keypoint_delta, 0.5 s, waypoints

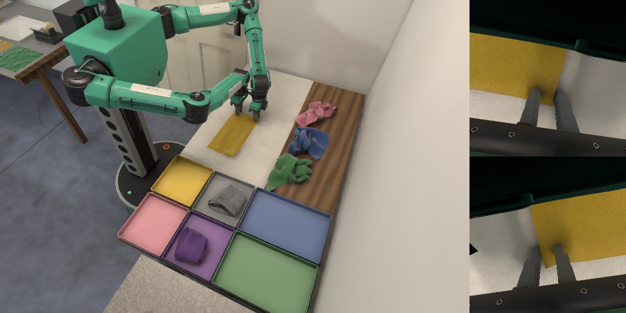R 21 1000 1077, -2 100 -5, -45 -6 -89, 21. L 112 1000 1030, -2 100 -5, 45 5 89, 21. Base. Camera 1013, 0 79 61, 100 0 0

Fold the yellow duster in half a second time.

R499500497492501486501500504 L499501497491501484501500504 B500500500
